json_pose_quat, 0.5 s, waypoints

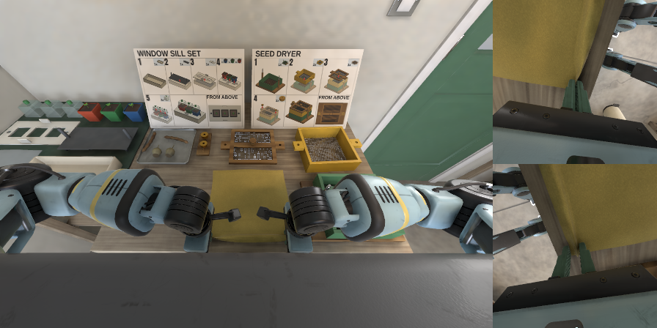R 293 -121 13, 0 0 -100, 100 -3 0, 18. L 294 110 13, 0 0 -100, -100 3 0, 2. Base. Head 0 54. Camera 168 0 542, 59 0 -81, 0 -100 0
{"right": {"position": [0.293, -0.121, 0.013], "rotation": [0.001, 0.718, 0.696, 0.001], "gripper": 0.018}, "left": {"position": [0.294, 0.110, 0.013], "rotation": [0.000, -0.695, 0.719, -0.001], "gripper": 0.002}, "base": [0.000, 0.000, 0.000], "head": [0.001, 0.942]}

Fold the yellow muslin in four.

{"right": {"position": [0.293, -0.121, 0.012], "rotation": [0.000, 0.718, 0.696, -0.001], "gripper": 0.005}, "left": {"position": [0.294, 0.110, 0.012], "rotation": [0.001, -0.695, 0.719, -0.001], "gripper": 0.000}, "base": [0.000, 0.001, 0.000]}
